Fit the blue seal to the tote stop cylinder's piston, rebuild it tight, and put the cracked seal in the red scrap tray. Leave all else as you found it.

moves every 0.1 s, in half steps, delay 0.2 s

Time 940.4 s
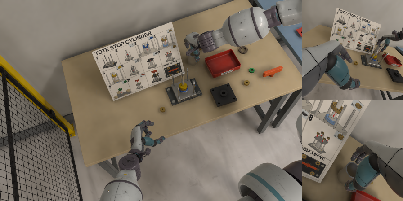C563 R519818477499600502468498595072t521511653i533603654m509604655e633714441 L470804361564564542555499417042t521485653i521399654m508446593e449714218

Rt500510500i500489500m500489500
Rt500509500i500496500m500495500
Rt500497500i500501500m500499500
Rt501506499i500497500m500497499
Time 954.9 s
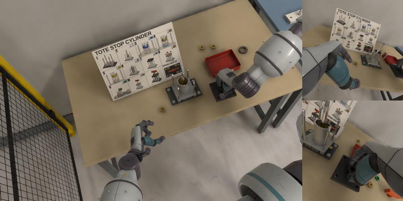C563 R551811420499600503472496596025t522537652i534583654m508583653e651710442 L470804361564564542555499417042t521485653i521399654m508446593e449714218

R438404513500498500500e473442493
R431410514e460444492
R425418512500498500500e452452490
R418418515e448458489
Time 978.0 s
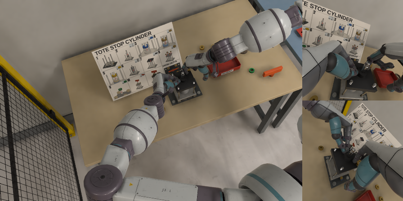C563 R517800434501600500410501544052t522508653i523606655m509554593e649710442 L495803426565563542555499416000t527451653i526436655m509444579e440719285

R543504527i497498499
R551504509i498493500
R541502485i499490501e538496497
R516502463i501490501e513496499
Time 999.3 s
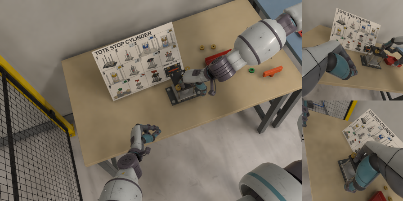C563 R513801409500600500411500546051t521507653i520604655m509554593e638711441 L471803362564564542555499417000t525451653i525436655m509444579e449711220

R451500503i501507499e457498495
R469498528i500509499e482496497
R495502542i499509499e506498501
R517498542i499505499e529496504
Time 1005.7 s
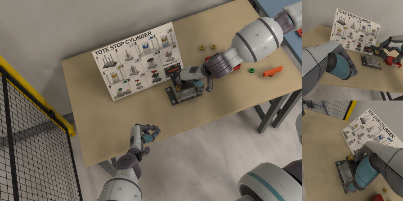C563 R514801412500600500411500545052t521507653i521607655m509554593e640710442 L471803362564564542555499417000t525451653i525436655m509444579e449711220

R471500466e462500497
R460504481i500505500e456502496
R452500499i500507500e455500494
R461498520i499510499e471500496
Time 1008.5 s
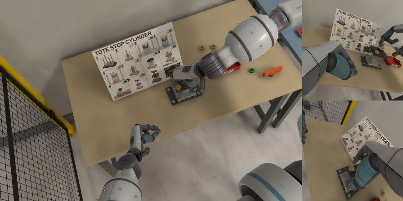C563 R506784413500600500415500553031t522522653i522593655m509554593e632702440 L470803362564564542555499417000t525451653i525436655m509444579e449711220

R534486599500520500500t500502500i500498500e547492503
R536508600500520500500t500499500i499500500e544506504
R533514601500520500500t500504500i500496500m500500499e538510503
R534528599501520498500t500502500i500499500m500500501e529518504
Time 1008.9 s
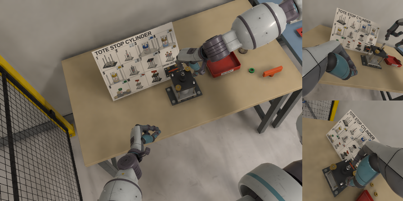C563 R512781431499600499423500563028t522524653i522591654m509554593e643700440 L470803362564564542555499417000t525451653i525436655m509444579e449711220

R533534597503520499500t500503500i500497500m499500500e531524504
R531540596502520501500t499500500i500501500m500500501e524526504
R532544594500520500500e518526503
R533548592500520500500e512526503
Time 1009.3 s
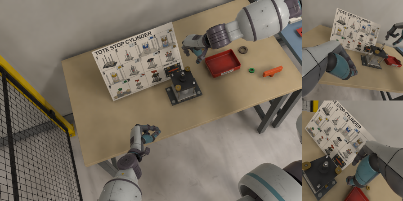C563 R518788452500600499433500574025t521526653i522589654m508554593e649705441 L470803362564564542555499417000t525451653i525436655m509444579e449711220

R531550589502520501500
R529550586502520501500
R528556583502520501500t501500500
R528560583502520501500e495530502
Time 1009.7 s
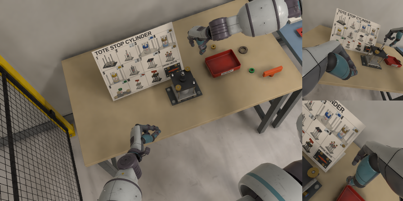C563 R525799472500600499445501583026t521526653i522590654m509554593e651711442 L470803362564564542555499417000t525451653i525436655m509444579e449711220

R529566580503520499500
R525570574503520499500
R520576565502520501500
R516578550502518501500e474540500
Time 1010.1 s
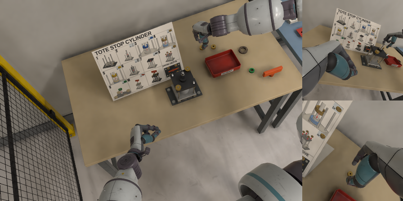C563 R531813489500600499458501591026t522526653i522590654m509554593e649719442 L470803362564564542555499417000t525451653i525436655m509444579e449711220

R510572533502514501500
R504544515502508501500
hold
R498498499
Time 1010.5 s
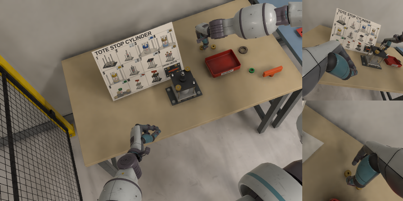C563 R533827497500600499467501595026t522526653i522590654m509554593e645727442 L470803362564564542555499417000t525451653i525436655m509444579e449711220

hold
hold
hold
R502516501
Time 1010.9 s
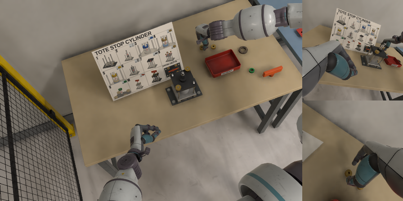C563 R533827497500600500467500595026t522526653i522590654m509554593e645727442 L470803362564564542555499417000t525451653i525436655m509444579e449711220

R503530499
R503534499501502498500
R500526500
R500514500500500500500
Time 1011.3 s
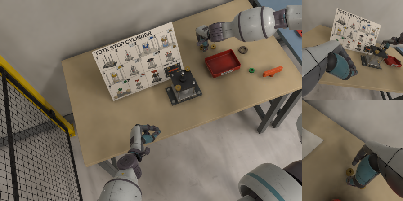C563 R534832497500600500468500595026t522526653i522590654m509554593e644730442 L470803362564564542555499417000t525451653i525436655m509444579e449711220

hold
R500500500
hold
Rt500502500i500499500
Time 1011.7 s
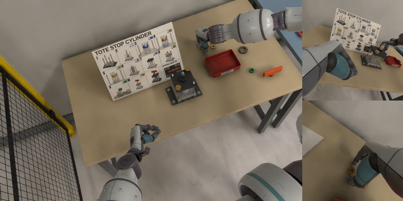C563 R533833497500600500468500595026t522526653i522590654m509554593e643731442 L470803362564564542555499417000t525451653i525436655m509444579e449711220

Rt500505500i501496500
R500502500t500508500i501492500
Rt500510500i501490500
Rt500511500i501489500
Rt499504500i500495500
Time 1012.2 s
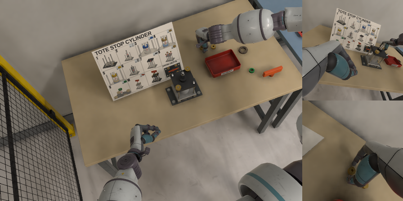C563 R533834497500600500468500595014t522533653i523583655m509554593e643731442 L470803362564564542555499417000t525451653i525436655m509444579e449711220

Rt500501499i500498499m500500499
Rt501506498i501494498m500499496
Rt501510497i501491497
R500494500m500500496
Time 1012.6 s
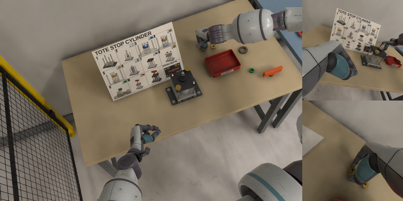C563 R533834497500600500468500595009t522537653i523580654m509554591e643731442 L470803362564564542555499417000t525451653i525436655m509444579e449711220

R500488500t501510498i502489498m500500496
R499482502m500500496e502486501
R500482500m500500496e502484501
R500480500500502500500i501490497m500500496e502486501
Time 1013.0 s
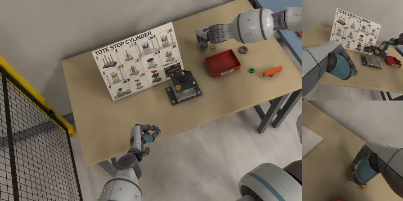C563 R534832497500600500468500595008t522537653i524579655m509554586e644730442 L470803362564564542555499417000t525451653i525436655m509444579e449711220

R501478498500504500500e504488502
R499470493500506500500m500500496e504484502
R496460485500510500500e499478502
R490444467500516500500e493470501
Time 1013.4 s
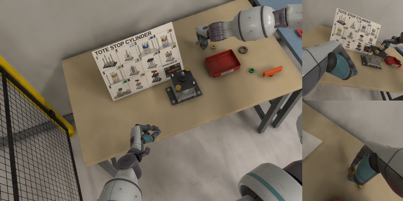C563 R533827497500600500471500596009t522537653i523579655m509554582e644727442 L470804362564564542555499417000t525451653i525436655m509444579e449711220

R487438449500522500500m500502498e491466501
R482434429501524498500
R479440417499526497500
R476446409499526497500
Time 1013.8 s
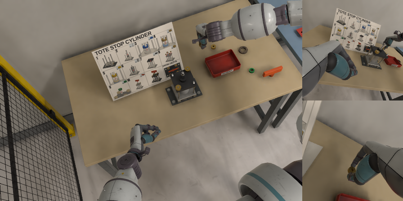C563 R531814487499600500485499599009t522537653i523579655m509556579e643720442 L470803362564564542555499417000t525451653i525436655m509444579e449711220

R475452405499526497500e460472496
R475456400499526497500e452472495
R475458400499528497500e449474493
R476464398499528497500e440484492
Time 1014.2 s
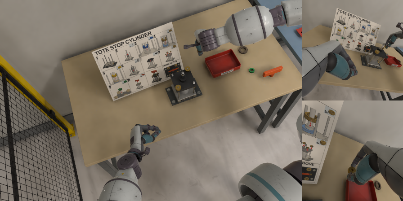C563 R526803467499600501504499600010t522537653i523579655m509556578e636715442 L470803362564564542555499417000t525451653i525436655m509444579e449711220

R473466399499528497500e435488490
R473472399497526497500e436490488
R473474399497526497500e430498485
R474480398499526497500e429496483
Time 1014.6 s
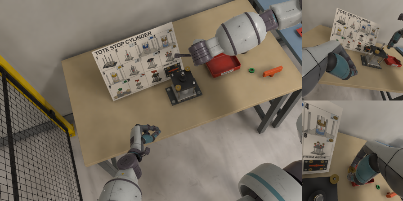C563 R522796445499600501525500597010t522537653i523579655m509556578e624712440 L470803362564564542555499417000t525451653i525436655m509444579e449711220

R476490403499526497500e425472477
R480504424498520499500e431474477
R485518448499514497500e447486482
R496520474499508497500e470496489
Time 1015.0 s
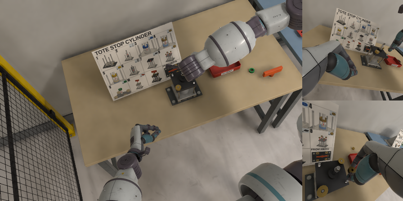C563 R517793426499600501541500591010t522537653i523579655m509556578e610708435 L470803362564564542555499417000t525451653i525436655m509444579e449711220

R496500494
hold
hold
hold
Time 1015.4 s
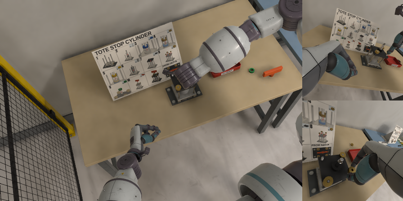C563 R517796423500600501545500590010t522537653i523579655m509556578e606708434 L470803362564564542555499417000t525451653i525436655m509444579e449711220

hold
hold
hold
hold
R501498498
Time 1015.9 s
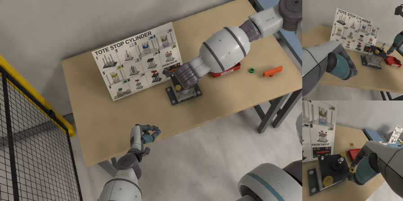C563 R516796423500600500544500590010t522537653i523579655m509556578e606708434 L470803362564564542555499417000t525451653i525436655m509444579e449711220

R502500496497500501500
R502504496
R503508499500500500500
R502508501
R500508500
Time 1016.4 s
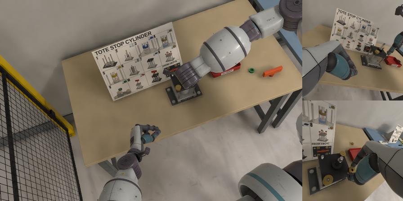C563 R517797422500600499544501590010t522537653i523579655m509556578e606708434 L470803362564564542555499417000t525451653i525436655m509444579e449711220

hold
hold
R500500500
hold
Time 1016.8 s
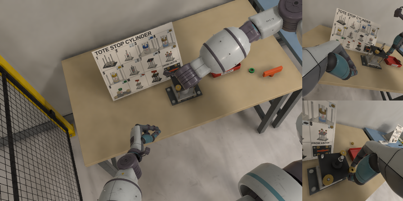C563 R517798422500600500544500590009t522537653i523579655m509556578e606709434 L470803362564564542555499417000t525451653i525436655m509444579e449711220

hold
hold
R500506500
R500512500
R500512500
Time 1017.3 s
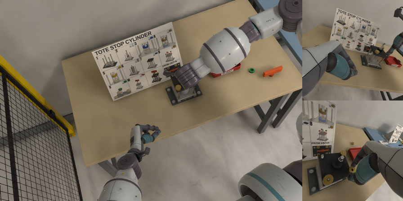C563 R517798422500600500544500590009t522537653i523579655m509556578e606709434 L470803362564564542555499417000t525451653i525436655m509444579e449711220

hold
hold
hold
hold
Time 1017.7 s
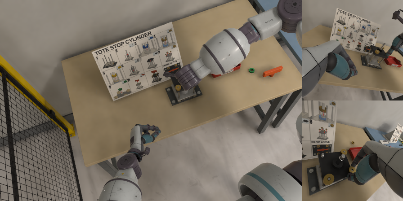C563 R517800422500600500544500590011t522536653i523580655m509556578e606711434 L470803362564564542555499417000t525451653i525436655m509444579e449711220

hold
Rt500505499i501495499
R498500499t501500500i500499500
Rt500499500i500501500
R497498501
R486500507t500499500i500501500
R474502511t500499500
R467504497t500495500i499504500m500500501e471498487
R469504480t500491500i499508500m500499506
R492502468t500489500i499511500m500500507
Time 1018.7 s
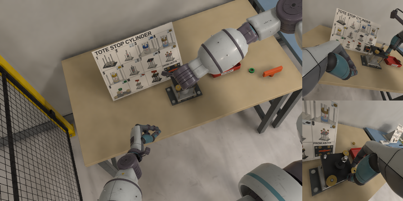C563 R512800423500600499544501590014t522534653i523582655m509556579e602711433 L470803362564564542555499417000t525451653i525436655m509444579e449711220

R518502462t500489500i499512500m500500507
R530498461t500489500i499512500m499500507
R532500451t500489500i497510499m499499506
R516498442t500489500i497505499m500499505e487500495
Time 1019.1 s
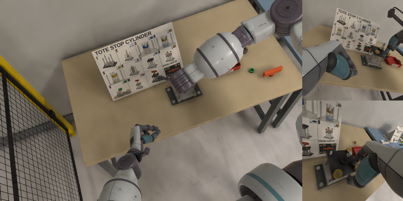C563 R512800417499600500544500590035t522522653i524601655m509555587e601711432 L470804362564564542555499417000t525451653i525436655m509444579e449711220

R495498441t500491500i499502499e471498487
R470500463
R458500491i501498500
R461500516i502497501
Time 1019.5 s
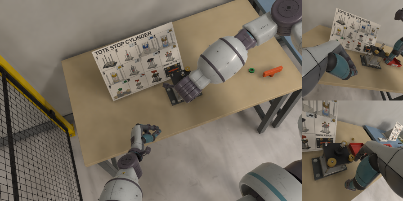C563 R513800406499600500544500590054t522509653i520612654m509554593e597712430 L470803361564564542555499417000t525451653i525436655m509444579e449711220

R468500534
R487502547
R504502547i501506500
R525500533i500509500e529488513
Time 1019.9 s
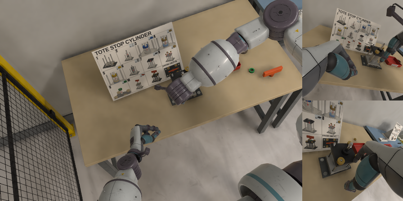C563 R506800410500600500545500590050t522508653i522603655m509554593e593713429 L470803362564564542555499417000t525451653i525436655m509444579e449711220

R541500511i499508500
R544500488i498506499
R537502470i497501499
R516498457i497496500
